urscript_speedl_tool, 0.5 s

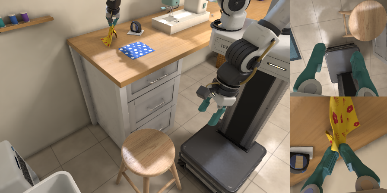R -195 393 1095, -21 91 37, -96 -12 -25, 2. L 184 410 387, -25 97 -7, -26 0 96, 43. Camera 1332, -1 66 75, 100 1 0

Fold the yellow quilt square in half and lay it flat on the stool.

speedl(in_tool([-0.007, 0.020, -0.204, -0.21, 0.03, 0.08]), a=5) # right
rq_move(255) # right
speedl(in_tool([0.000, 0.000, 0.000, 0.00, 0.00, 0.00]), a=5) # left
rq_move(104) # left
